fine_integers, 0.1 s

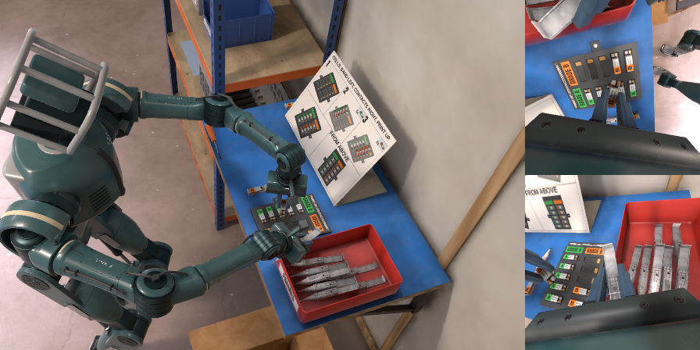R 663 28 102, 48 58 -66, 76 -65 -1, 20. L 585 131 112, 0 0 -100, -100 -8 0, 15. Base. Camera 614 -767 1378, -7 61 -79, 98 18 6
66331,2809,10165,-23375,-10797,-10623,1957,58502,13147,11238,23104,-21250,-25,1549,0,0,0

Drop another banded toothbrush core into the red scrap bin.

70122,827,10366,-24422,-9473,-11151,0,59424,12435,10138,24614,-19479,-22,42,1,26,2
